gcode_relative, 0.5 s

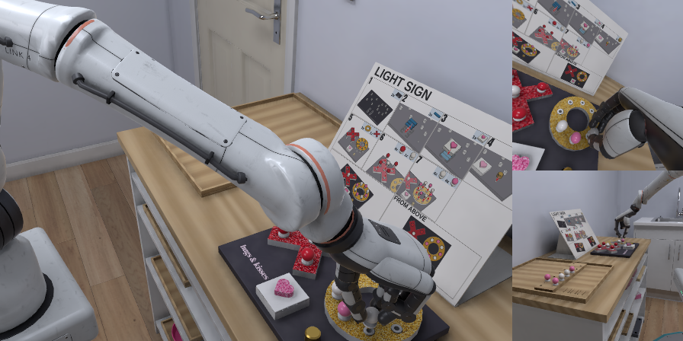R 483 -456 79, 0 0 -100, 91 -41 0, 11, tips 22 51 176, 34 83 178, 9 84 178, -15 61 80, -31 59 72. Base. Camera 51 -742 639, 51 67 -54, 79 -61 0

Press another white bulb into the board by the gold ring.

G91 G1 X-0.4 Y-0.5 Z-4.1 A0.0 B0.0 C0.0 S0.3
